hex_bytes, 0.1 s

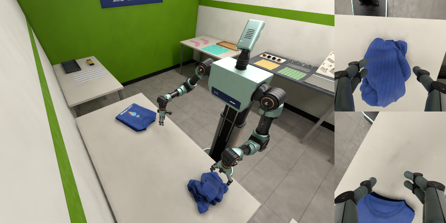R -44 993 982, -1 100 0, -24 0 -97, 60, tips 0 -39 146, 12 38 147, -12 38 147. L 332 953 449, 0 100 0, 59 0 -81, 100, tips 0 59 146, 12 -58 147, -12 -57 147. Base. Camera 1895, 0 67 75, 100 0 0

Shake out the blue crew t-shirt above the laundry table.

80080080080080080086E80080080080080080080080080078B7CD870800800800347800800800800800800800800800800800800
